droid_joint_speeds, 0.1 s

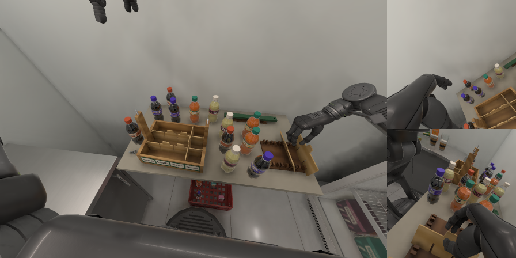R joints 74 61 -73 69 121 -97 -75, 419 -381 1042, -26 1 -96, 1 100 0, 17, tips 15 31 124, 23 63 126, 6 63 125, -10 40 66, -21 39 60. L joints 124 41 -63 96 90 -115 54, 389 197 1441, 0 0 -100, -100 0 0, 96, tips 15 12 123, 24 -105 124, 6 -106 125, -10 -40 66, -22 -39 60. Torso joints 396. Head 7 50. Camera 68 8 1483, 64 8 -77, 12 -99 0

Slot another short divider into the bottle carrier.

[0.01, 0.00, 0.01, -0.16, -0.02, -0.10, -0.13, 0.82, 0.000, 0.000, 0.000, 0.000, 0.000, 0.000, 0.000, 0.000, 0.000, 0.000, 0.000, 0.000, 0.000, 0.000, 0.000, 0.00, 0.00, 0.00, 0.00, 0.00, 0.00, 0.00, 0.00, 0.000, 0.000, 0.000, 0.000, 0.000, 0.000, 0.000, 0.000, 0.000, 0.000, 0.000, 0.000, 0.000, 0.000, 0.000, 0.000, 0.00, 0.00]
